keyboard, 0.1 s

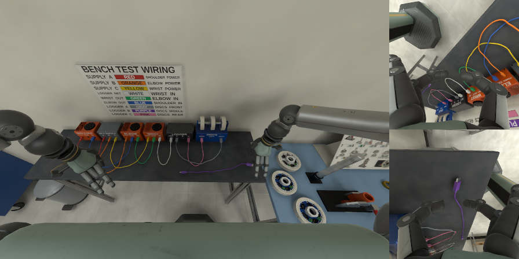R 304 641 316, -16 98 -8, 8 -7 -99, 32, tips 0 -26 129, 23 102 129, 0 24 130, -23 102 129. L -388 541 218, 17 98 5, -56 6 83, 19, tips 0 19 129, 23 -101 131, 0 -17 130, -23 -102 129. Base. Head 0 51. Camera 704, 0 78 63, 100 0 0

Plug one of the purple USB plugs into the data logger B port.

R> a2 r3 s1 x1 thumb 0 2 0 middle 0 -1 0
